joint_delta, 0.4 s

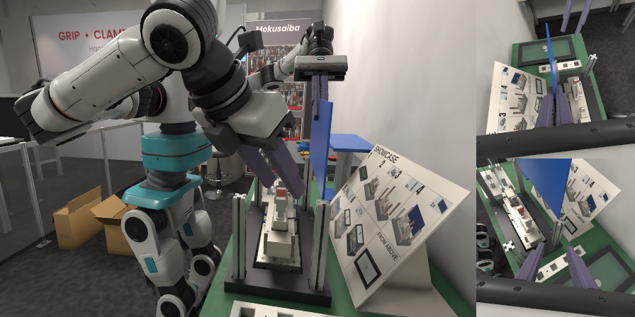R joints 70 74 -47 70 -67 92 -61, 509 -454 1083, 32 55 -77, 87 -50 0, 48. L joints 104 -5 -76 49 -71 74 -26, 549 -183 1172, 9 -61 -79, -99 -14 0, 4. Torso joints 382. Base. Camera 568 -836 1223, -32 91 -25, 94 33 0

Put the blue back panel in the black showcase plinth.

R500501500501500500500500 L489507496516496490504496 B500500500
